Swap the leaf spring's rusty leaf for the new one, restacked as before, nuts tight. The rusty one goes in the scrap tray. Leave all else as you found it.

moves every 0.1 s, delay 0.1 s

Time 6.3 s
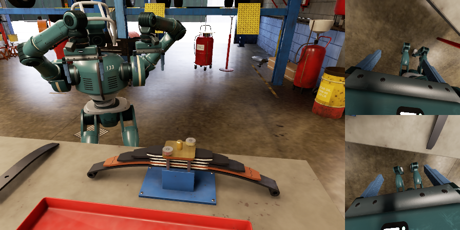C527 R418569458502600499403502477110e355546482 L475569504500600500403500477110e507532569

hold
R500498500 L500498500
R500493500e500493500 L500493500e500493500
R500487500e500486500 L500487500e500486500
R500481500e500481500 L500481500e500481500
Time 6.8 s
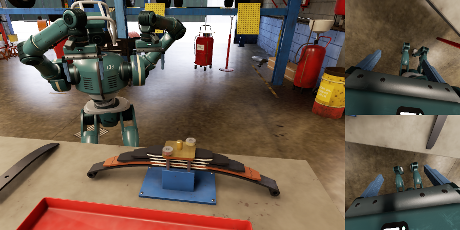C527 R418567458502600499403502477110e356545482 L475568504500600500403500477110e507531569

R500476500e502478501 L500476500e499479500
R500474500e502477502 L500474500e498477500
R500476501e501478501 L500476500e499478500
R500479500e500479500 L500479500e500479500
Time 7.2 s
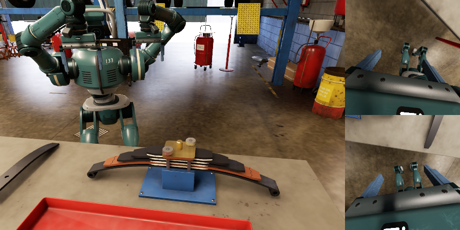C527 R418558458502600499403501477110e356536482 L475559504500600500403500477110e507522569

R500480500e500479500 L500480500e501479500
R500480500e500479500 L500480500e501479500
R500479500e500479500 L500479500e500479500
R500479500e500480500 L500479500e500480500
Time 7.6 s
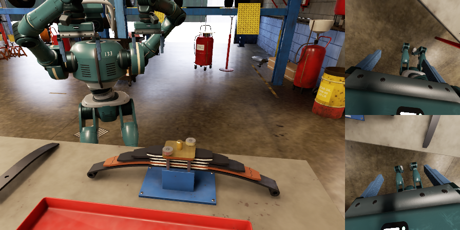C527 R418548458502600499403501477110e356527482 L475549504500600500403500477110e507513569

R500480500e500480500 L500480500e500480500
R500481500e500480500 L500481500e500480500
R500481500e500480500 L500481500e500480500
R500480500e500481500 L500481500e500480500
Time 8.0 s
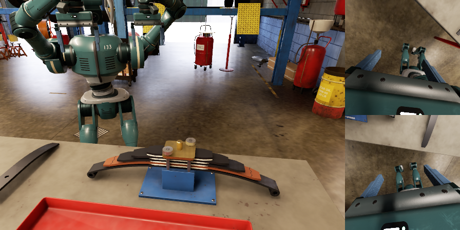C527 R418539458502600499403501477110e356519482 L475540504500600500403500477110e507505569

R500480500e500480499 L500481500e501480500
R500484500e498481498 L500483500e502480500
R500489500e497485497 L500489500e502484500
L500496500
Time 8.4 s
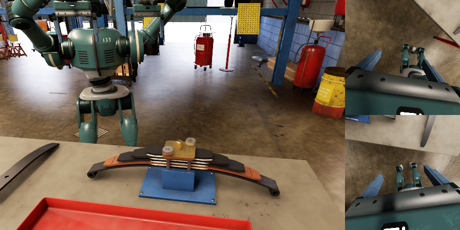C527 R418531458502600499403502477110e356510482 L475532504500600500403500477110e507496569

hold
hold
R500499500
hold
hold
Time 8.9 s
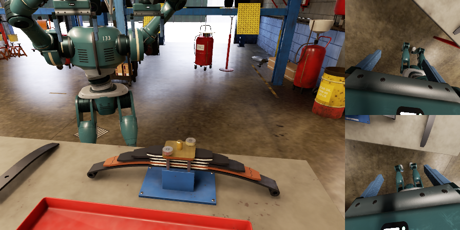C527 R418531458502600499403502477110e355509482 L475532504500600500403500477110e508494569

B501502499
B503504498
B506507497
B508510496
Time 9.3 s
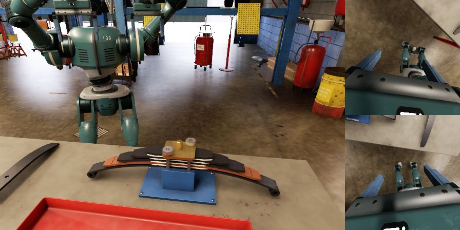C527 R419531457502600499403502477110e356509481 L476532503500600500403500477110e508494568

B510513494
B512516493
B514518491
B516521490
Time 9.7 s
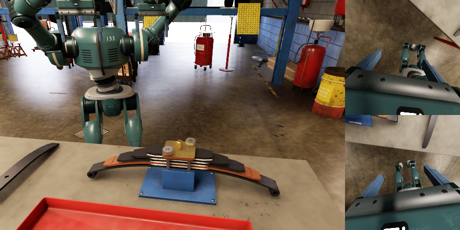C527 R422531454502600499402502478110e360509479 L480532499500600500402500478110e514494564

B518523489
B520526489
B522528488
B524529487
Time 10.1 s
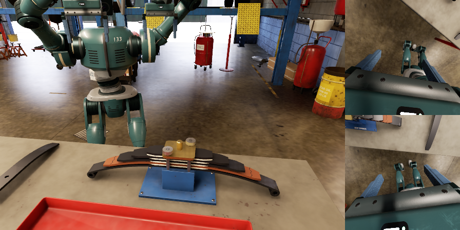C527 R431531447502600499402502482110e369509475 L491532490500600500402500482110e525494555

B525531485
B526533484
B527535484
B528536484
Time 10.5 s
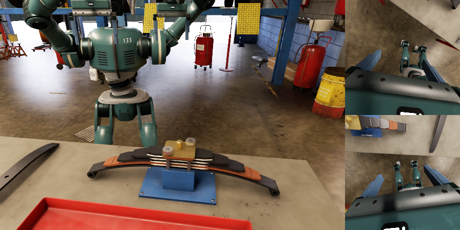C527 R441531438502600499401502486110e380509469 L503532478500600500401500486110e539494542

B530537483
B530538482
B531539482
B531540482
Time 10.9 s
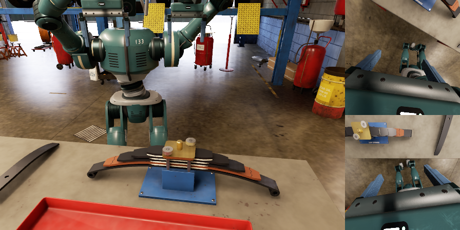C527 R451531429502600498400502491110e393509461 L514532466500600500400500491110e556494526

B532540482
B532540481
B532540481
B532540482
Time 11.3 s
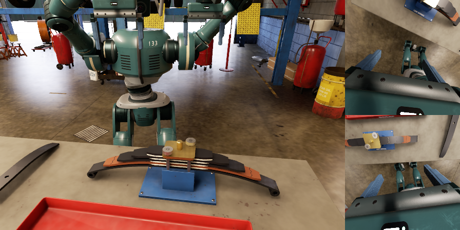C527 R465531415502600498400502497110e406509452 L530532448500600500400500497110e573494508

B532540482
B531539482
B530538482
B529537483
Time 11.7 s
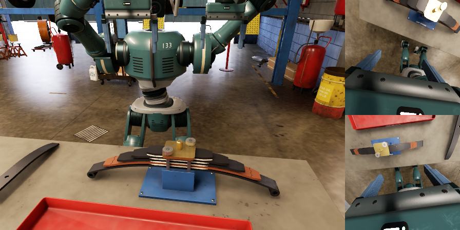C527 R476531402502600498400502502110e419509443 L542532432500600500400500502110e589494489

B528536484
B527534484
B527533484
B525532485
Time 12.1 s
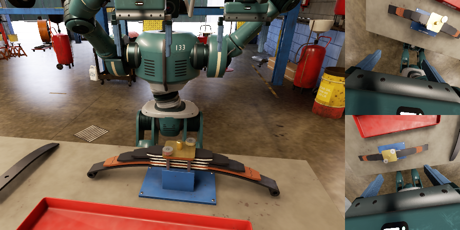C527 R485531390501600498400502507110e431509433 L553532417500600500400500507110e602494472

B523530487
B522528488
B520525489
B518523489
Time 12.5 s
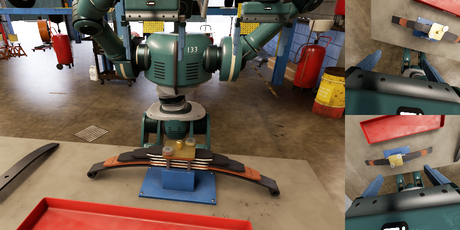C527 R491531381501600498401501511110e440509425 L560532405500600500401500511110e613494456

B516520490
B514518492
B512515493
B510513494
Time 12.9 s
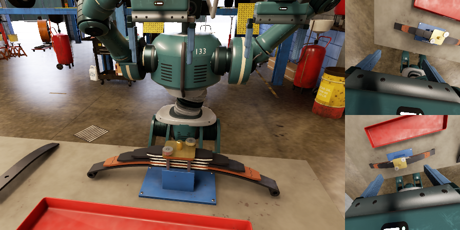C527 R496531373501600498401502514110e446509419 L566532395500600500401500514110e619494445

B508510495
B505507497
B503504498
hold
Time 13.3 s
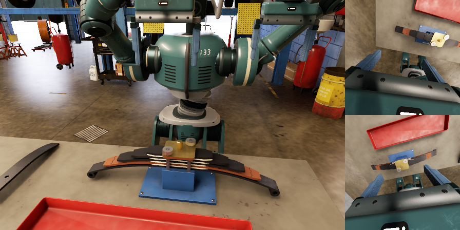C527 R498531370501600498401501515110e449509416 L568532391500600500401500515110e623494440

hold
hold
hold
hold
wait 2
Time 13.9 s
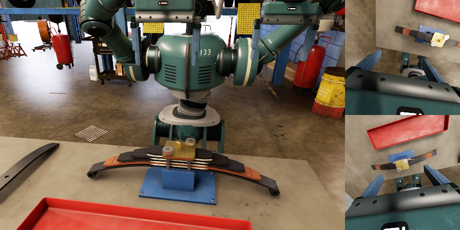C527 R498531370501600498401502515110e449509416 L568532391500600500401500515110e623494439

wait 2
L503500500500499500500
L507500500499498500500
L511499500499497501500e506503508
L515499500499496502500e508503511
L520500500498495502500e511505513
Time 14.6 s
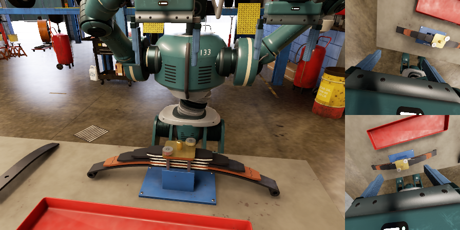C527 R498531370501600498401502515110e449509416 L570532391500600499401500513110e625495441

L523501501498494502500e513508515
L526502502498493502500e515511517
L529503502498492503500e516513518
L530506503498492504500e518515519
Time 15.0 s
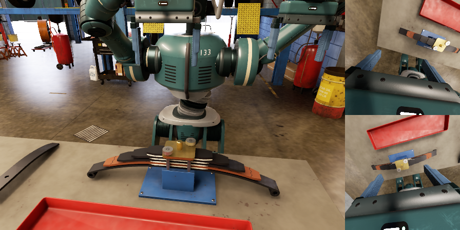C527 R498531370501600498401502515110e449509416 L579532391497600497400497505110e630499447

L531509504499492505500e519519519
L531511505499492505500e519522518
L529514506500493506500e519526517
L526518506500494507500e519529515
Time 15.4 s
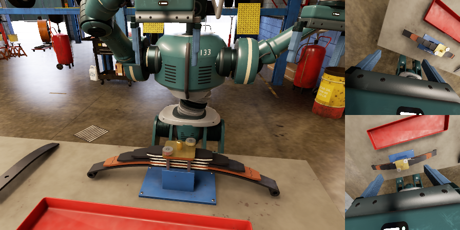C527 R498531370501600498401502515110e449509416 L592535392490599494401490494110e638507455

L522522505500496507500e518531512
L518525504501497507500e516533508
L512527502501499508500e514535504
L505528501502501508500e513536499
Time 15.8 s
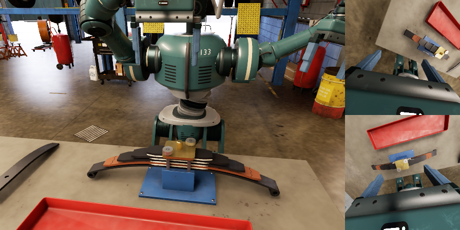C527 R498531370501600498401502515110e449509416 L603545395479597493404478485110e646520460

L499528499502503507500e511536493
L492528498502505506500e508535488
L486528496501507506500e505533484
L481526495501509505500e503531479
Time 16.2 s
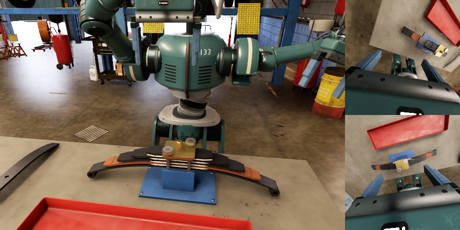C527 R498531370501600498401502515110e449509416 L603557394468595496406468489110e651536458

L477523495501511503500e501527474
L473520495500512501500
L470517495500513500500e495519469
Re499499500 L469514496499514499500e493513468
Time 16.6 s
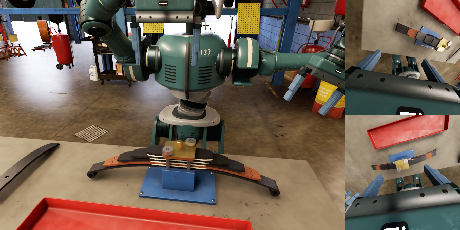C527 R498531370501600498401502515110e449509416 L595566392463593502407463500110e651547448

Re500500501 L470511496498514497500e491507469
L471509497497514495500e490502468
Re499498501 L472508499497514494500e488497469
Re499499501 L475507499497513493500e488493473
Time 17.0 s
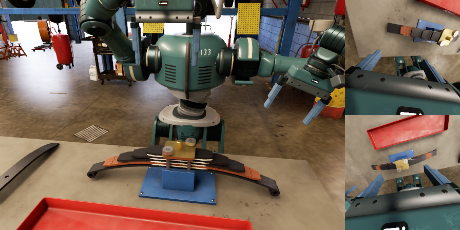C527 R498531370501600498401502515110e449508416 L581572391468594507408467522110e647551434

L478505499497512493500e487491475
L481503500497511492500e489489478
L485502501496510492500e488486481
L488502501496509492500e489486484
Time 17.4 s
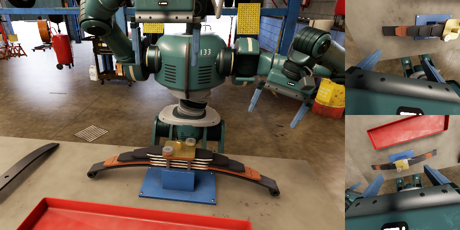C527 R498531370501600498401502515110e449508416 L571574390480598508411478540110e642547423

L490502500496507492500e490487486
L492502500496506493500e490488488
L494501500497506494500e491487491
L496500500497505495500e492488493
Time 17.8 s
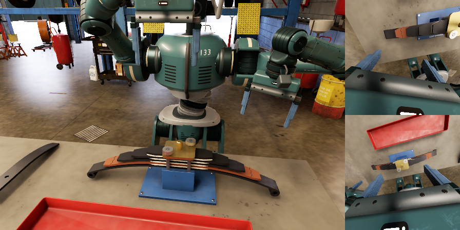C527 R498531370501600498401502515110e449508416 L567575391492600503414492551110e637542417

L497500500498503496500e494491495
L499500500499502497500
L499500500499501498500
hold
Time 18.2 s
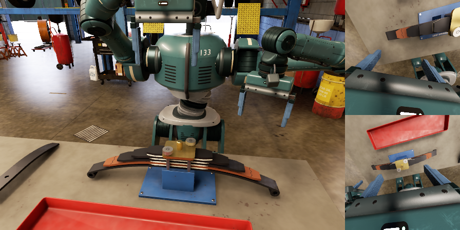C527 R498531370501600498401502515110e449508416 L565575391499600501417499556110e635538414

hold
R500506501500507500460 L500503500500503500460
R500513503500515500460e490497504 L500507500500507500460
R499523505500526500460e485492508 L500511500500512500460
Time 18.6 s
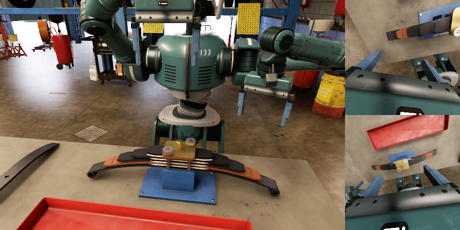C527 R498532370501600498402502519104e449508416 L565575391500600500418500557105e634538414

R499530508500535500460e482494508 L500514500500515500460
R500535509500539500460e482501505 L500516500500517500460
R500536509500540499462e484504502 L500516500500517500461
R500535509500540499500e486503503 L500512500500513500500
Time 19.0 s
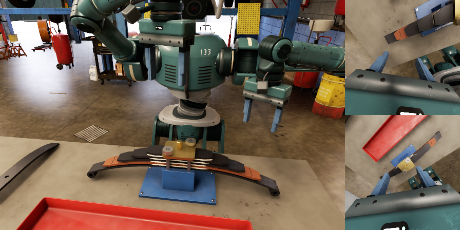C527 R498544373500600498420501561068e442507419 L565581391500600500431500573069e635540414

R500535510500541500500 L500508500500509500500
R500535510500541500500
R500536509500541500500
R499535508500540500500 L500500500
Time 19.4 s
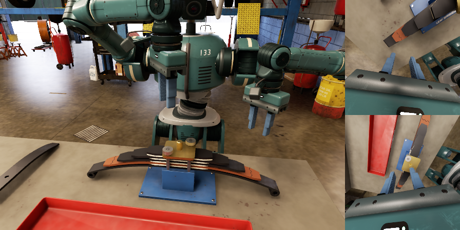C527 R498559376499600498468502595039e437508420 L565585391500600500442500582039e635542414

R500535508500540500500
R500535509500540499500
R500536509500540499500
R500535509500540500500
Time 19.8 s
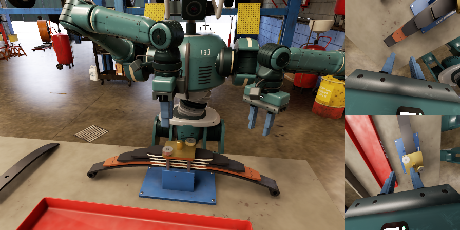C527 R498574379498600499525502597039e435509420 L565585391500600500442500582039e635542414

R500533508500538500500
R500526506500530500500
R499517503500520500500
R500508501500510500500
